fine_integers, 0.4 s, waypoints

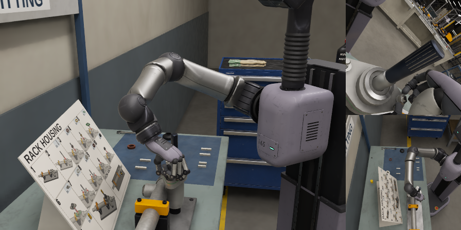R 442 28 136, 0 0 -100, -59 81 0, 9, tips 15 24 90, 15 55 91, 6 36 61, -8 34 54. Base. Camera 782 759 572, -41 -86 -31, -90 43 -1
44222,2782,13559,-9782,29848,8,933,1469,2378,9031,1468,5538,9145,565,3604,6143,-822,3395,5431,0,0,0

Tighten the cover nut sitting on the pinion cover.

44078,3003,13563,-19197,24896,19,1025,1451,2329,9040,1441,5486,9072,565,3706,6254,-821,3397,5443,4,13,4
